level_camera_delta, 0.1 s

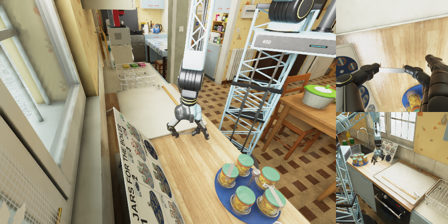R 91 494 525, 0 100 0, 99 0 16, 58, tips 0 -42 168, 30 95 176, 0 39 170, -30 99 175. Camera 589, 1 57 82, 100 -2 0

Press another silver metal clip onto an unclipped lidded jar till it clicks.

R553483466501509500485t500511497i500499500m500483495r500498500
